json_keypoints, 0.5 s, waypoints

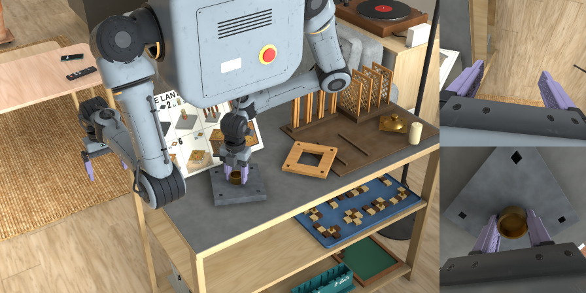R 191 -116 864, 0 0 -100, -81 -59 0, 46. L 275 280 1009, 0 0 -100, 0 100 0, 94. Base. Camera -991 533 1966, 72 -36 -59, -48 -87 -5
{"right": {"points": [190.5, -115.9, 983.9, 217.1, -96.8, 863.8, 164.2, -135.8, 863.9]}, "left": {"points": [275.1, 279.7, 1129.2, 275.1, 336.7, 1009.2, 275.1, 222.7, 1009.2]}, "base": [0.0, 0.0, 0.000]}

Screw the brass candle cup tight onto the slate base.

{"right": {"points": [190.7, -115.9, 983.8, 221.3, -109.4, 863.8, 160.0, -123.2, 863.9]}, "left": {"points": [274.8, 279.5, 1128.9, 274.8, 336.5, 1008.9, 274.8, 222.5, 1008.9]}}
